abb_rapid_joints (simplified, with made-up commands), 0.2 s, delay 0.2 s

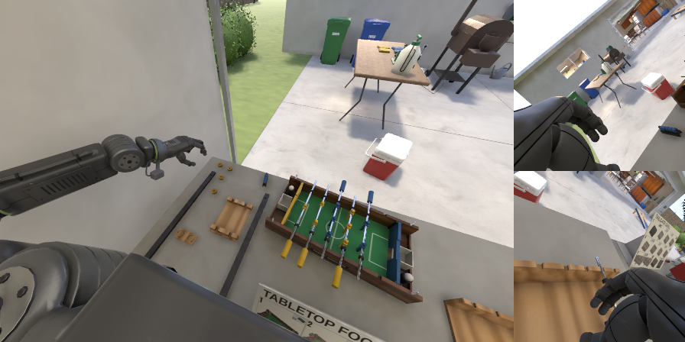R joints 48 112 -97 110 27 -29 99, 270 -608 135, 0 0 -100, 66 -75 0, 29, tips 12 19 105, 20 60 105, 5 60 105, -9 34 55, -18 34 49. L joints 101 107 -112 129 74 -23 7, 432 357 291, 38 -14 -91, -86 32 -41, 35, tips 13 -16 104, 20 -63 106, 5 -63 105, -8 -33 56, -18 -33 50. Torso joints 793. Base. Camera 124 28 682, 62 24 -75, 36 -93 0
T_ROB_R: MoveAbsJ [48.4,111.7,-96.8,109.8,27.2,-29.0,98.7], v10, fine, tool0;
T_ROB_R: g_MoveTo 28.5;
T_ROB_R: Set_thumb [12.1,18.7,104.8];
T_ROB_R: Set_index [20.1,59.7,105.4];
T_ROB_R: Set_middle [5.3,59.9,105.2];
T_ROB_R: Set_ring [-8.5,33.8,55.2];
T_ROB_R: Set_little [-18.4,33.6,49.4];
T_ROB_L: MoveAbsJ [101.3,107.2,-111.7,129.1,74.3,-22.8,7.1], v10, fine, tool0;
T_ROB_L: g_MoveTo 34.9;
T_ROB_L: Set_thumb [12.6,-15.6,104.5];
T_ROB_L: Set_index [20.1,-63.0,105.6];
T_ROB_L: Set_middle [5.2,-63.2,105.1];
T_ROB_L: Set_ring [-7.9,-33.5,55.6];
T_ROB_L: Set_little [-17.6,-33.2,49.6];
Set_torso [793.3];
Set_base [0.0,0.0,0.0];

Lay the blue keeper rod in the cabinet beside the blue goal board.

T_ROB_R: MoveAbsJ [48.2,110.0,-99.1,94.8,45.1,-38.3,109.4], v300, fine, tool0;
T_ROB_R: g_MoveTo 29.1;
T_ROB_R: Set_thumb [12.3,19.5,104.9];
T_ROB_R: Set_index [20.2,60.2,105.5];
T_ROB_R: Set_middle [5.4,60.4,104.9];
T_ROB_R: Set_ring [-8.6,33.8,55.2];
T_ROB_R: Set_little [-18.1,33.6,48.7];
T_ROB_L: MoveAbsJ [101.3,107.2,-111.7,129.1,74.2,-22.8,7.2], v10, fine, tool0;
T_ROB_L: g_MoveTo 34.8;
T_ROB_L: Set_thumb [12.7,-16.2,104.5];
T_ROB_L: Set_index [20.1,-62.6,105.6];
T_ROB_L: Set_little [-17.4,-33.2,49.7];
